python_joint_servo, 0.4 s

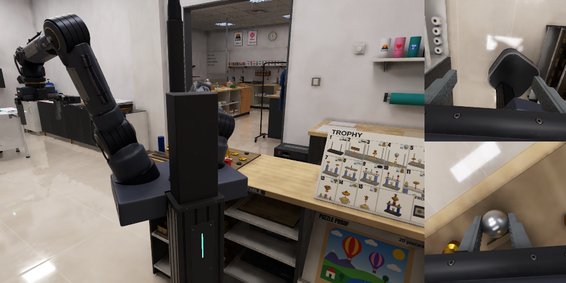R joints 3 68 -2 46 -21 56 5, 700 -233 907, 18 1 -98, 0 -100 -1, 35. L joints 10 -11 -17 100 -21 80 4, 278 440 1183, 0 0 -100, 50 -86 0, 110. Torso joints 591. Base. Camera -869 279 1361, 87 -42 -27, -44 -90 0
right.servo_j([0.049, 1.192, -0.028, 0.796, -0.366, 0.977, 0.087])
right.gripper.move(0.035)
left.servo_j([0.181, -0.187, -0.305, 1.753, -0.369, 1.405, 0.072])
left.gripper.move(0.110)
torso.move(0.591)
base.move(0.000, 0.000, 0.000)

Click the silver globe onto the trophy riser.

right.servo_j([0.035, 1.147, -0.025, 0.787, -0.359, 1.033, 0.080])
right.gripper.move(0.000)
